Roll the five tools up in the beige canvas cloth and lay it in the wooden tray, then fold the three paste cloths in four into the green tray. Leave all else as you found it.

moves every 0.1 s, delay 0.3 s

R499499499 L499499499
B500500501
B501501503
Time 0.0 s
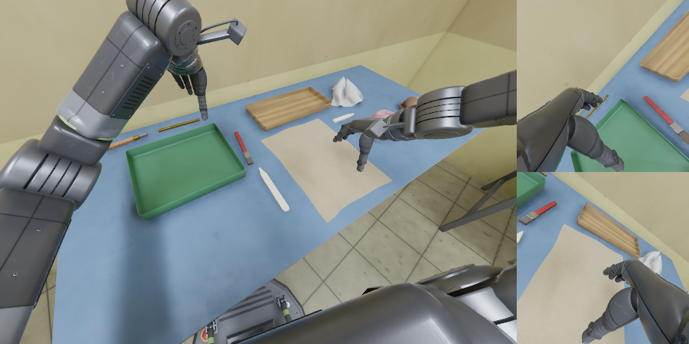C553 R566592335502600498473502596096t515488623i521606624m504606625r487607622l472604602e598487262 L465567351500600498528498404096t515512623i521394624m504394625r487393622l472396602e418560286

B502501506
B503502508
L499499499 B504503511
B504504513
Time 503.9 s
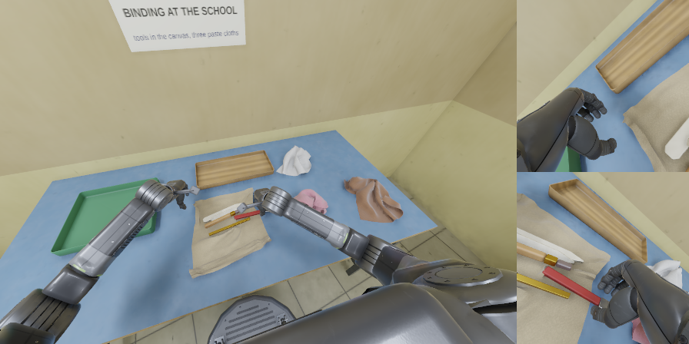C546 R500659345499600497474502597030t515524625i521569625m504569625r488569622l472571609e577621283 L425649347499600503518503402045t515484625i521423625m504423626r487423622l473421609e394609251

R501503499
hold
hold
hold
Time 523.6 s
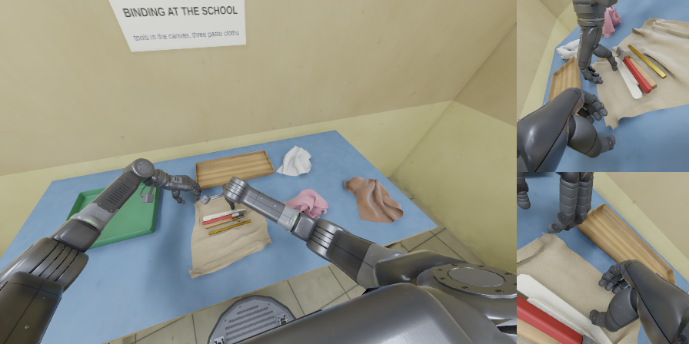C546 R469663356503600496465505594044t515517624i521576625m504576625r487577622l472579609e547619294 L427653350498600499407498463036t515479624i521427625m504428625r487427621l472425609e397593270

Rt501499500
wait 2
R503491501500498500500t501498500i500501500m500501500r500501500l500502500
R504483503500495500500e508493509 L501499500
R506480506501489500500t500499500i500501500m500501500 L502500500
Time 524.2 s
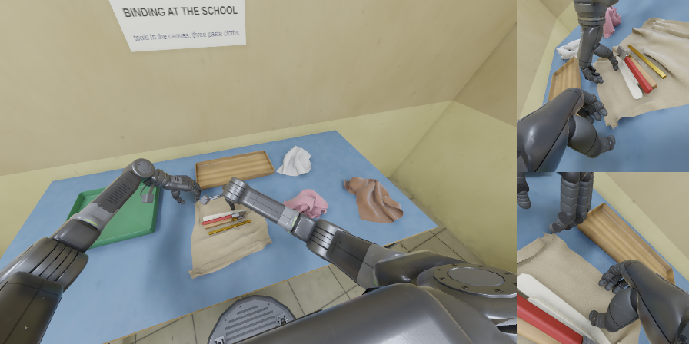C546 R469663356503600496466505594045t515516624i521576625m504576625r487577622l472579609e546619294 L427653350498600499407498463036t515479624i521427625m504428625r487427621l472425609e397593270

R508485506501485500500t499501500 L503500500
R510490506500482501500 L503501500
R511493506500480501500 L503501500
R511494506500480501500 L503501501
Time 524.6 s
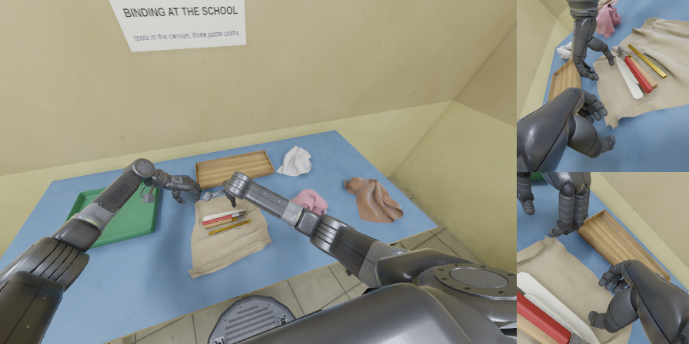C546 R470657358504600497454504589047t515515624i521577625m504577625r487578622l472580609e551616298 L427654350498600499407498463036t515479624i521427625m504428625r487427621l472425609e397593270

R511495506501480501500
R510496505500480500500 L502500500
R510496506500479500500 L502501500
R510495506500480500500 L503501500
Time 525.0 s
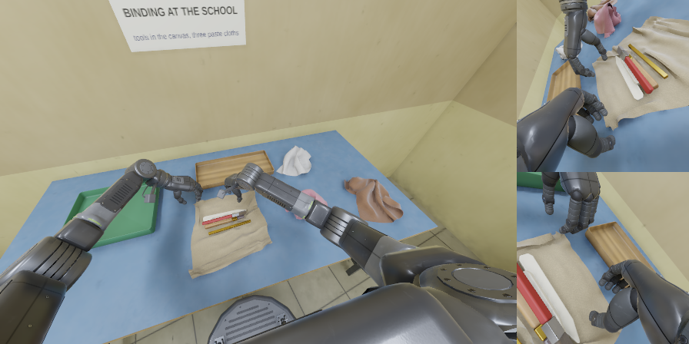C546 R473655360503600498435503576047t515516624i521577625m504578625r487578622l472580609e556614300 L428655351498600499407498463036t515479624i521427625m504428625r487427621l472425609e398594270

R510496506500480501500 L502501500
R509498505500480501500 L502500499
R508500505500480501500 L501501499
R507503503500480500500 L501501499
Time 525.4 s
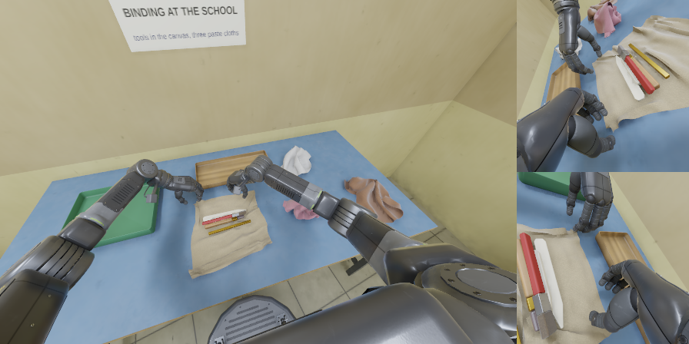C546 R477654362504600500414503552047t515516624i521577625m504578625r487578622l472580609e563608305 L428655351498600499407498463036t515479624i521427625m504428625r487427621l472425609e399594271

R506504503500480500500 L501502499
R506505503500480500500 L501502500
R506505504500480500500 L501502500
R507504504501480500500 L501501500
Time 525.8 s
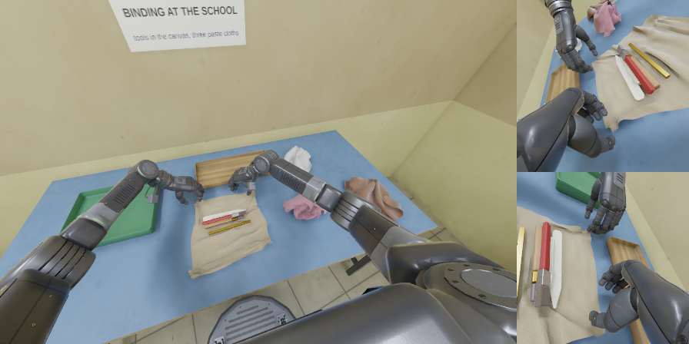C546 R479655364503600501404503526047t515516624i521577625m504578625r487578622l472580609e563605308 L429656351498600499407498463036t515479624i521427625m504428625r487427621l472425609e399594271

R507503503501480500500 L501501499
R506502502500482501500 L501501499
R505503501500484500500 L501501499
R504502501500488500500
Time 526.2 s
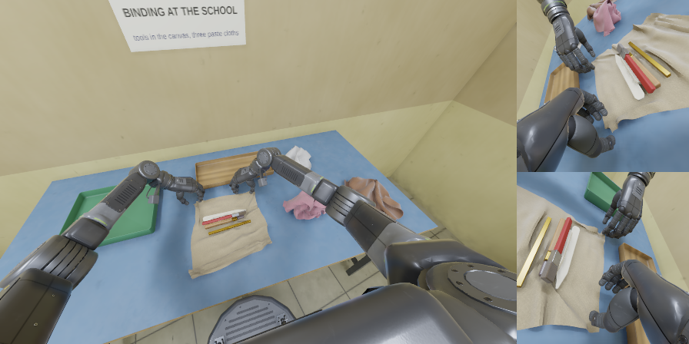C546 R482657365503600502400503500047t515516624i521577625m504578625r487578622l472580609e559602310 L429657351498600499407498463036t515479624i521427625m504428625r487427621l472425609e400594271

R502501501500492500500 L501500499
hold
R501499499
L500499499
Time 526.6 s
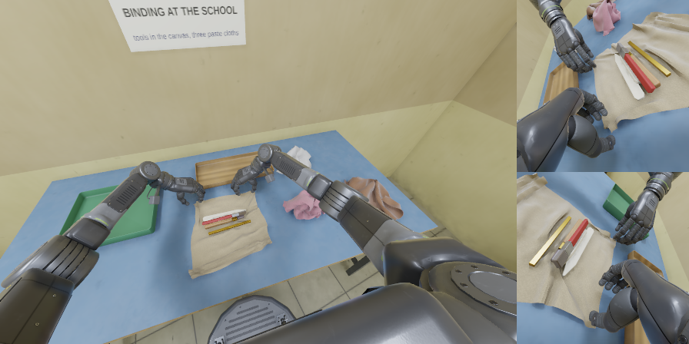C546 R483658365502600502402502482047t515516624i521577625m504578625r487578622l472580609e555600312 L429658351498600499407498463036t515479624i521427625m504428625r487427621l472425609e400595271

hold
hold
R500502500 L500502500
R501505500500500501500 L500505500
